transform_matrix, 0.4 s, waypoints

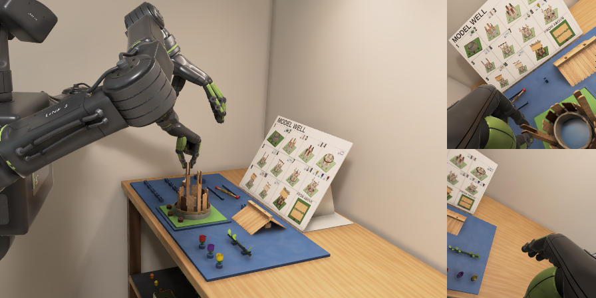R 427 9 392, 0 0 -100, 100 0 0, 96, tips 15 -12 123, 21 106 124, 4 106 125, -13 107 122, -28 104 102. L 452 389 162, 0 1 -100, -94 -33 0, 0, tips 16 -36 124, 18 -55 126, 6 -45 63, -10 -43 56, -22 -42 51. Base. Camera 330 -1023 601, 16 95 -26, 99 -15 4
right matrix: 0.000 1.000 -0.002 0.427 1.000 0.000 -0.002 0.009 -0.002 -0.002 -1.000 0.392; gripper: 0.096; thumb: 0.015 -0.012 0.123; index: 0.021 0.106 0.124; middle: 0.004 0.106 0.125; ring: -0.013 0.107 0.122; little: -0.028 0.104 0.102
left matrix: 0.329 -0.944 -0.002 0.452 -0.944 -0.329 0.012 0.389 -0.012 -0.002 -1.000 0.162; gripper: 0.000; thumb: 0.016 -0.036 0.124; index: 0.018 -0.055 0.126; middle: 0.006 -0.045 0.063; ring: -0.010 -0.043 0.056; little: -0.022 -0.042 0.051
base: 0.000 0.000 0.000

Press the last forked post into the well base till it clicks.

right matrix: 0.000 1.000 -0.001 0.426 1.000 0.000 -0.002 0.009 -0.002 -0.001 -1.000 0.392
left matrix: 0.330 -0.944 -0.001 0.452 -0.944 -0.330 0.012 0.389 -0.012 -0.003 -1.000 0.163; thumb: 0.020 -0.058 0.116; index: 0.021 -0.032 0.116; middle: 0.006 -0.045 0.062
